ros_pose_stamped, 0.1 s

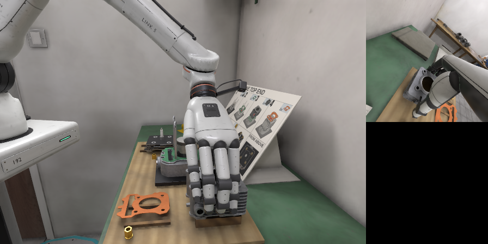R 692 -16 890, 0 0 -100, 28 -96 0, 134, tips 21 -12 176, 30 143 179, 5 144 178, -18 145 173, -40 144 148. Base. Camera 686 -410 1144, -18 94 -28, 98 18 -1
pose: {position: {x: 0.6922, y: -0.0160, z: 0.8899}, orientation: {x: -0.990, y: -0.140, z: 0.001, w: 0.001}}
gripper: {position: 0.1339}
thumb: {thumb_x: 0.0214, thumb_y: -0.0118, thumb_z: 0.1763}
index: {index_x: 0.0299, index_y: 0.1427, index_z: 0.1788}
middle: {middle_x: 0.0052, middle_y: 0.1442, middle_z: 0.1779}
ring: {ring_x: -0.0178, ring_y: 0.1453, ring_z: 0.1730}
little: {little_x: -0.0399, little_y: 0.1437, little_z: 0.1476}
base: {forward: 0.0000, left: 0.0000, turn_left: 0.000}

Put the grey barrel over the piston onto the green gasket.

pose: {position: {x: 0.6919, y: -0.0159, z: 0.8899}, orientation: {x: -0.990, y: -0.140, z: 0.001, w: 0.001}}
gripper: {position: 0.1185}
thumb: {thumb_x: 0.0214, thumb_y: 0.0003, thumb_z: 0.1763}
index: {index_x: 0.0299, index_y: 0.1357, index_z: 0.1778}
middle: {middle_x: 0.0062, middle_y: 0.1332, middle_z: 0.1779}
ring: {ring_x: -0.0178, ring_y: 0.1353, ring_z: 0.1730}
little: {little_x: -0.0399, little_y: 0.1387, little_z: 0.1496}
